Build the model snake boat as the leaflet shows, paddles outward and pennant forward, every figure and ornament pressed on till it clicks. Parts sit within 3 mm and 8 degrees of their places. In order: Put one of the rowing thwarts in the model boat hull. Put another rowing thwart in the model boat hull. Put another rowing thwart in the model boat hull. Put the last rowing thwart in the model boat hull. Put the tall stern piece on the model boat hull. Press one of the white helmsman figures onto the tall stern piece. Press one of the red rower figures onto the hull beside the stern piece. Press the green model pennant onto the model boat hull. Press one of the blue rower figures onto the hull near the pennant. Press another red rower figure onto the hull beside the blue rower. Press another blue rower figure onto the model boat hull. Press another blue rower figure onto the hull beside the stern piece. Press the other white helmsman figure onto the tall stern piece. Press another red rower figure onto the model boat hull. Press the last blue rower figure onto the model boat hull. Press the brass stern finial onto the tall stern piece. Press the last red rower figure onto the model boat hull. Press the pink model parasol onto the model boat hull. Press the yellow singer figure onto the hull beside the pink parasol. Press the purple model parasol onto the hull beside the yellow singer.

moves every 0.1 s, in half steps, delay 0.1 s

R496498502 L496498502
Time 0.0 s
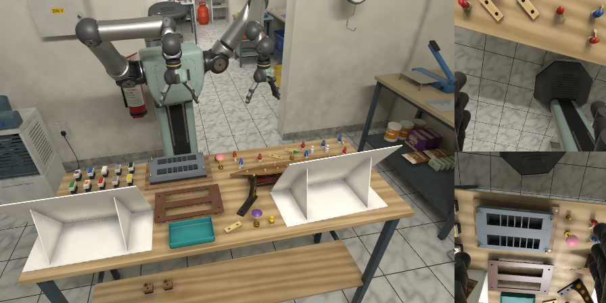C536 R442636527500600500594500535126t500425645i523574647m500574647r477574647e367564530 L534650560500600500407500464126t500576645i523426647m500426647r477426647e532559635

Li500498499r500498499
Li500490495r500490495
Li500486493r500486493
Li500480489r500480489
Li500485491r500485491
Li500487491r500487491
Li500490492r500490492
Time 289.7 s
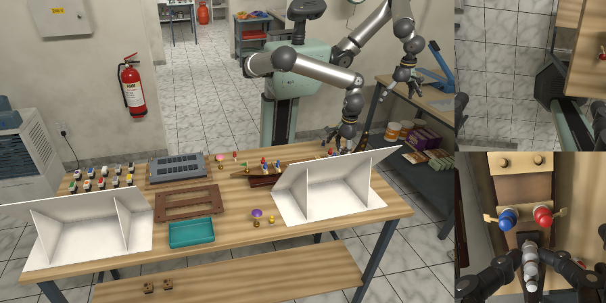C536 R617690505499600504482496598011t500485644i523578645m500514646r477578645e550594526 L685650548500600500402500479126t500576645i523398629m500426647r477398629e695559624

hold
hold
R498500501t500525487m500463477
R497502499t500527486m500461474
R498504501m500460474
R498504501
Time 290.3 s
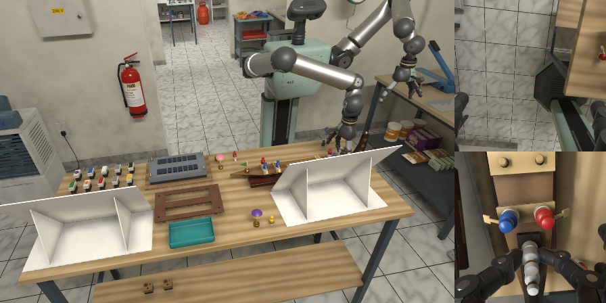C536 R617691505499600504482496598011t500485644i523578645m500514646r477578645e550595526 L685650548500600500402500479126t500576645i523398629m500426647r477398629e694559623

R498502501
R498502501
R496504502
R496504502
R496502502
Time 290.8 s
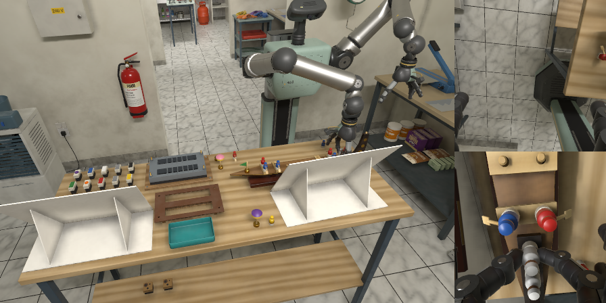C536 R617693505499600504482496598011t500485644i523578645m500514646r477578645e550596526 L685650548500600500402500479126t500576645i523398629m500426647r477398629e694559623

R499504503
R499506503
R499506503
R496506502
R496508502
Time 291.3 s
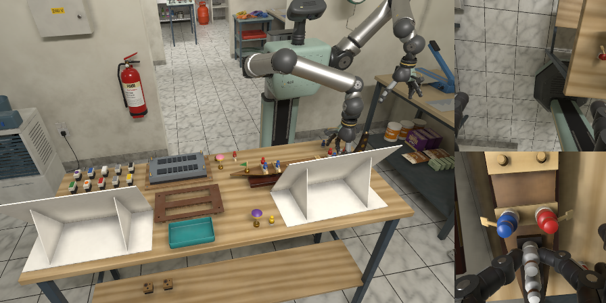C536 R617693505500600504482496598011t500485644i523578645m500514646r477578645e550596526 L685650548500600500402500479126t500576645i523398629m500426647r477398629e694559623

R498512501
R496516502
R496516502
hold
hold
R497512503
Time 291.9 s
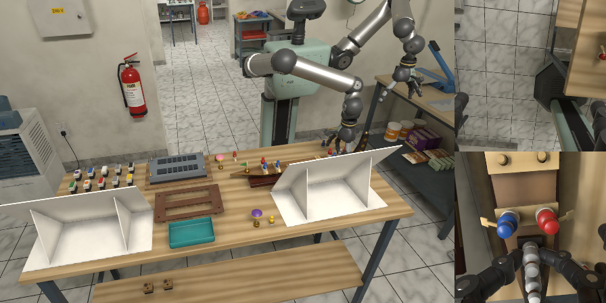C536 R617694505500600503482497598010t500486644i523578645m500514646r477578645e550597526 L685650548500600500402500479126t500576645i523398629m500426647r477398629e694559623

R497508503
R499506503
R499502503
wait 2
Rt500524487m500463477r500499501
Rt500519491i500499500m500470484r500498501
R496500502t500514494m500477489
Rt500511496m500481492r500499500
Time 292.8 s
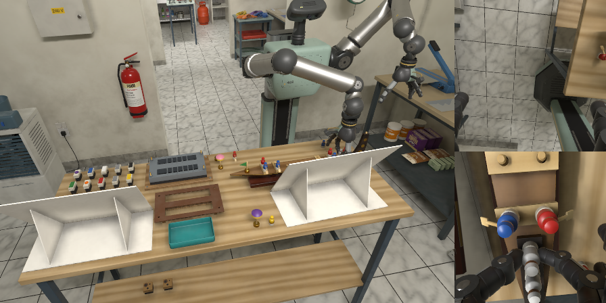C536 R617693505499600504482496598011t500485644i523577645m500514646r477577646e550596526 L685650548500600500402500479126t500576645i523398629m500426647r477398629e694559623

R498498501t500509497m500484494
R497496503t500507498m500486495
Rt500507498i500501500m500488496r500501500
Rt500506498m500489496
Rm500490497r500501500
Rt500506498i500502499m500491497r500502499
Rt500505498i500503498m500492497r500503498
R498498501i500504498r500504498
R498496501i500504498r500504498
